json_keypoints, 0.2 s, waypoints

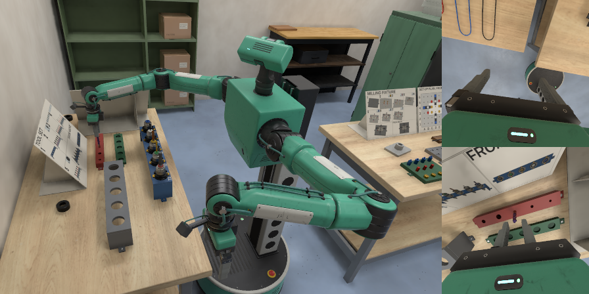R 725 -434 120, -1 0 -100, -15 -99 0, 28. L 437 548 306, 0 0 -100, 0 -100 0, 110. Base. Camera 640 980 960, -33 -76 -56, -94 34 9
{"right": {"points": [725.8, -434.4, 239.6, 728.7, -410.7, 119.6, 721.6, -458.2, 119.6]}, "left": {"points": [437.2, 547.9, 426.0, 437.1, 482.9, 306.0, 437.0, 612.9, 305.9]}, "base": [0.0, 0.0, 0.000]}

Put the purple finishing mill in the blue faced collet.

{"right": {"points": [725.3, -434.0, 234.8, 728.6, -410.6, 114.7, 721.5, -458.1, 114.8]}, "left": {"points": [437.1, 548.0, 425.9, 437.1, 482.9, 306.0, 437.0, 612.9, 305.9]}}
